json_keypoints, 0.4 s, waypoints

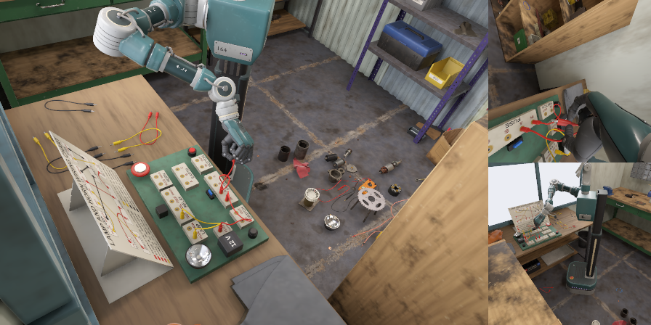R 481 117 972, 47 -14 -87, 25 97 -2, 0, tips 17 35 106, 22 56 108, 7 45 62, -10 43 55, -22 42 50. Base. Camera 1211 182 1791, -67 -3 -74, -19 97 14
{"arm": {"points": [424.8, 133.4, 1076.9, 478.5, 107.2, 972.4, 483.5, 126.5, 972.0], "thumb": [16.8, 35.5, 106.3], "index": [21.5, 55.9, 108.1], "middle": [6.5, 44.9, 62.1], "ring": [-9.9, 42.9, 55.3], "little": [-22.1, 41.7, 50.4]}, "base": [0.0, 0.0, 0.000]}

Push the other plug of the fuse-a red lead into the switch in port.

{"arm": {"points": [430.3, 184.1, 1031.6, 507.8, 146.7, 947.3, 514.1, 165.6, 947.1], "thumb": [16.8, 46.5, 100.3], "index": [20.7, 46.3, 102.0], "middle": [6.5, 45.0, 62.0], "ring": [-10.1, 43.4, 56.0], "little": [-21.7, 41.7, 50.3]}}
